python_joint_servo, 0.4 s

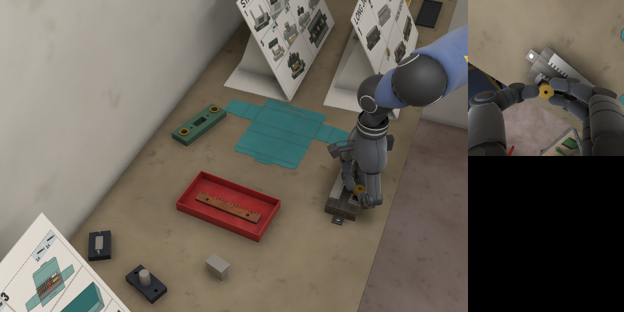R joints 152 36 -114 131 -69 47 -141, 493 -137 44, 0 0 -100, 81 -59 0, 15, tips 0 -22 158, 15 15 160, -15 15 160. Torso joints 237. Base. Camera 86 670 987, 50 -52 -69, -73 -69 -1
arm.servo_j([2.658, 0.636, -1.995, 2.287, -1.196, 0.813, -2.457])
arm.gripper.move(0.015)
arm.move_thumb(0.000, -0.022, 0.158)
arm.move_index(0.015, 0.015, 0.160)
arm.move_middle(-0.015, 0.015, 0.160)
torso.move(0.237)
base.move(0.000, 0.000, 0.000)

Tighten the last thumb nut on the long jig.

arm.servo_j([2.647, 0.640, -1.980, 2.285, -1.209, 0.812, -2.272])
arm.gripper.move(0.000)
arm.move_thumb(0.000, -0.004, 0.147)
arm.move_index(0.015, 0.001, 0.152)
arm.move_middle(-0.015, 0.000, 0.152)
